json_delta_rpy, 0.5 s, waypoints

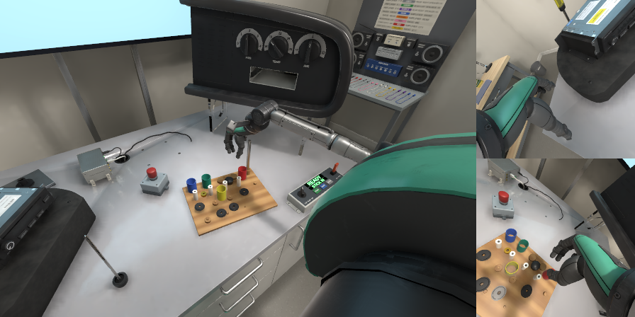R 529 -459 944, 0 6 -100, 100 -9 -1, 24, tips 15 27 125, 24 66 125, 6 67 126, -10 40 66, -21 39 59. L 449 280 947, -1 0 -100, -82 -57 1, 96, tips 15 12 123, 21 -106 124, 4 -106 125, -13 -107 122, -28 -104 102. Base. Head -42 38. Camera 81 -58 1412, 56 -53 -64, -67 -74 3

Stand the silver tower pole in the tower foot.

{"right": {"position": {"x": 15.3, "y": -104.9, "z": 34.3}, "rotation": {"roll": -3.3, "pitch": 0.3, "yaw": 0.8}, "thumb": {"thumb_x": -0.1, "thumb_y": 0.2, "thumb_z": 0.0}, "index": {"index_x": 0.0, "index_y": -0.3, "index_z": 0.5}, "ring": {"ring_x": 0.0, "ring_y": 0.0, "ring_z": -0.4}, "little": {"little_x": 0.2, "little_y": 0.0, "little_z": 0.1}}, "left": {"position": {"x": 0.1, "y": 0.1, "z": -0.1}}}
